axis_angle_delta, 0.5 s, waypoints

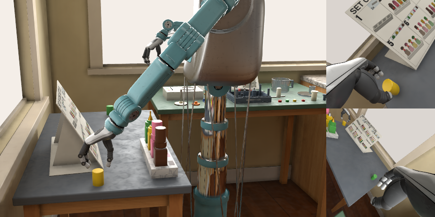R 299 -449 278, 0 0 -100, 87 50 0, 35, tips 16 22 124, 21 72 126, 4 72 125. L 452 499 77, 0 -1 -100, -100 2 0, 50, tips 15 -14 124, 21 -79 125, 4 -79 125. Base. Camera 233 1664 588, 0 -96 -26, -100 -1 1

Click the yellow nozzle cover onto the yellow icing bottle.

right position: 0.0 0.0 0.0; rotation: 0.03 -0.73 -0.68 0.1; gripper: 3.5; thumb: 0.0 -0.1 0.0
left position: 0.2 -0.1 -2.9; rotation: 0.62 -0.36 0.69 1.1; gripper: 5.0; thumb: 0.0 0.0 0.0; index: 0.0 -0.1 0.0
base: 0.0 0.0 0.0
